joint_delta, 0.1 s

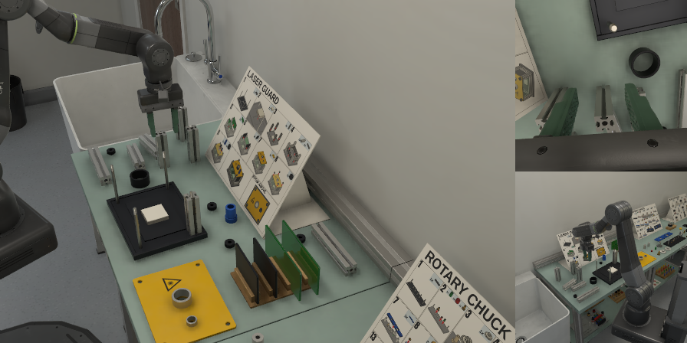R joints 16 29 85 0 66 100, 498 -199 1045, 0 -1 -100, -90 44 0, 50. Torso joints 477. Base. Camera -377 -1413 1923, 59 58 -57, 70 -72 -1

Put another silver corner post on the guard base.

R452506496505501556500 B500500500
